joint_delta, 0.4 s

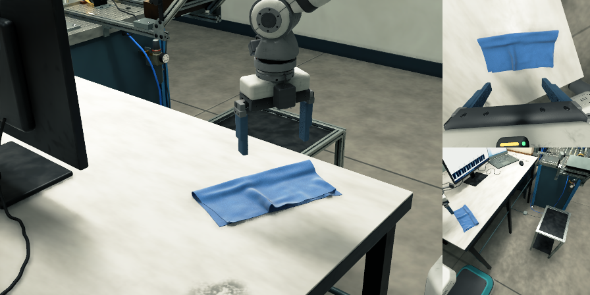R joints -20 14 115 1 51 46, 476 153 147, 0 1 -100, -44 -90 0, 110. Torso joints 503. Camera -68 900 616, 59 -66 -46, -76 -65 -3

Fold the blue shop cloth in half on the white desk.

R585465618502418410442
